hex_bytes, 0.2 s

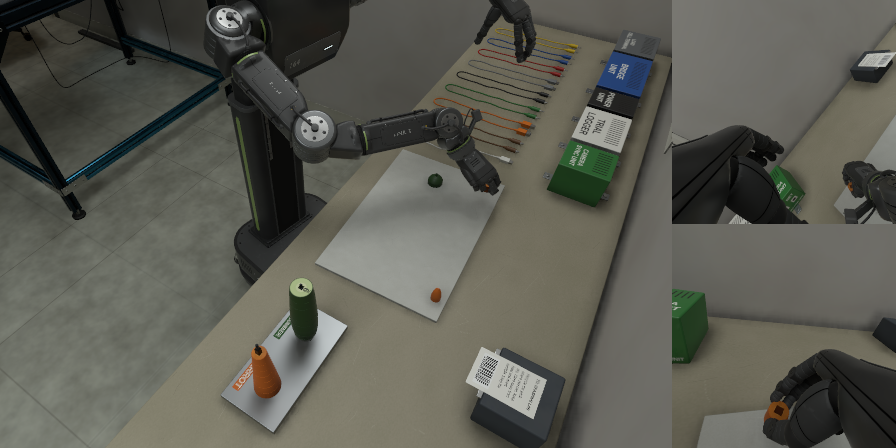R 369 766 813, 42 88 22, 47 -1 -88, 15, tips 13 23 104, 20 50 106, 5 52 105, -8 35 48, -18 34 43. L 330 457 884, 0 100 0, -71 0 70, 81, tips 13 10 103, 18 -89 104, 3 -90 105, -11 -90 102, -24 -88 86. Base. Camera 828, 0 75 67, 100 0 0

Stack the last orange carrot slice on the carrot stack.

73B87A5F87AA83585FFEB7F880C7FA80080080080080080080180B7F17FC80D7F7800800800800800800000800800800800800800800800800800800800800800800800800800
